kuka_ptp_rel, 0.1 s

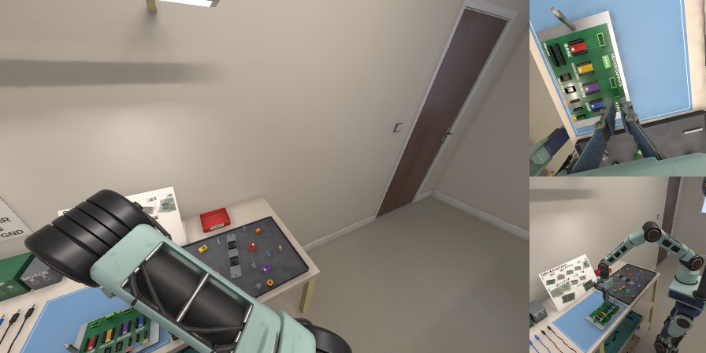R joints -48 50 -14 86 15 46 119, 473 354 63, 1 0 -100, 100 0 1, 11. Torso joints 441. Base. Camera 1 96 742, 78 -38 -51, -44 -90 0

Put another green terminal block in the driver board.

PTP_REL {A1 -0.16, A2 0.35, A3 -0.05, A4 0.10, A5 -0.05, A6 -0.56, A7 0.14}
GRIP(0.0)
